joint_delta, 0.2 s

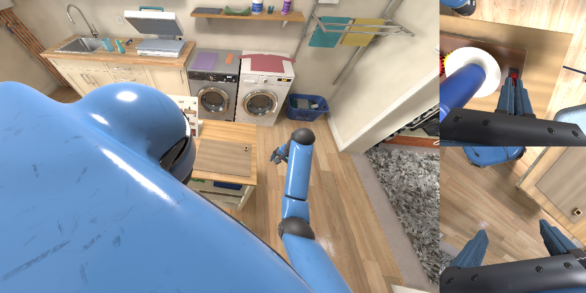R joints -35 35 81 0 -115 35, 524 91 238, 0 0 -100, 0 100 0, 94. L joints 92 36 51 -1 -87 -56, 54 775 92, -2 0 -100, -60 80 1, 6. Torso joints 832. Base. Camera 78 52 886, 38 42 -83, 74 -67 0

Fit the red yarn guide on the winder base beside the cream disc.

R500501499500500500500 L500500497501501500516 B500500500
